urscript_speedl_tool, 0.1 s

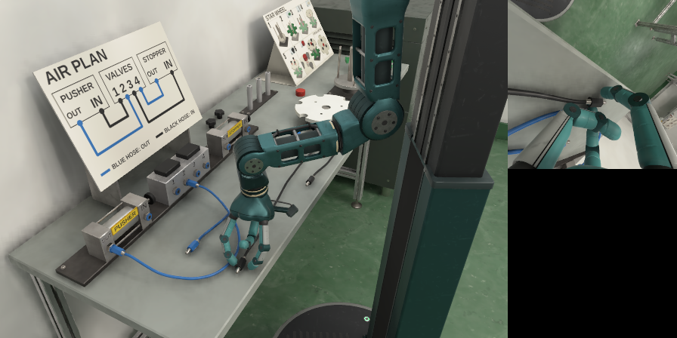R -40 703 689, -18 85 -50, -29 -53 -80, 34, tips 0 29 106, 20 12 153, -21 12 153. Base. Camera 1534, -2 56 83, 100 3 0

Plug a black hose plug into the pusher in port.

speedl(in_tool([0.000, 0.000, 0.000, 0.00, 0.00, 0.00]), a=5)
rq_move(228)
set_thumb([0.000, 0.000, 0.000])
set_index([-0.089, -0.050, -0.050])
set_middle([0.089, -0.050, -0.050])
set_base([0.000, 0.000, 0.00])
